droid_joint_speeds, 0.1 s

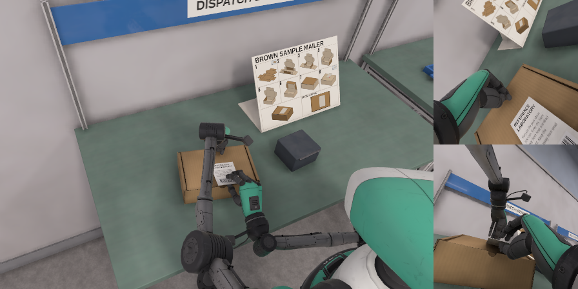R joints 21 17 -65 105 102 81 -78, 483 -18 993, 92 -7 -39, 35 -33 87, 10, tips 16 34 124, 24 59 125, 6 59 125, -10 40 64, -21 39 58. L joints 62 -1 -41 60 42 -71 -10, 612 -69 976, 0 -1 -100, -68 73 0, 0, tips 11 -54 120, 19 -41 121, 2 -54 126, -13 -51 122, -28 -53 109. Torso joints 311. Base. Camera 31 397 1834, 53 -41 -74, -55 -84 7

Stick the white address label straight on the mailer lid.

[-0.11, 0.00, -0.03, -0.08, -0.04, 0.03, 0.19, 1.00, 0.004, 0.043, -0.023, 0.001, -0.026, -0.001, 0.004, -0.024, -0.007, 0.000, -0.013, -0.002, 0.000, 0.000, 0.000, 0.00, 0.00, 0.00, 0.00, 0.00, 0.00, 0.00, 1.00, 0.000, 0.000, 0.000, 0.000, 0.000, 0.000, 0.000, 0.000, 0.000, 0.000, 0.000, 0.000, 0.000, 0.000, 0.000, 0.000, 0.000, 0.000, 0.00]
